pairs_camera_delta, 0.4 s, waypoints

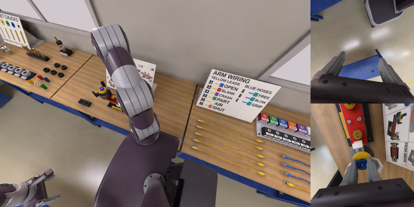R -185 -40 781, 0 49 87, 40 -80 45, 27. L -497 407 548, 0 49 87, 60 70 -39, 89. Base. Head -69 61. Camera 824, 0 -49 -87

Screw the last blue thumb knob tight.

R: position x=+0 y=+0 z=+0 rotation rx=-0.1 ry=+0.2 rz=+0.3 grip=+11 | L: position x=+1 y=+0 z=+0 rotation rx=+0.2 ry=-0.3 rz=-0.6 | base forward=+0 left=+0 turn_left=+0.0
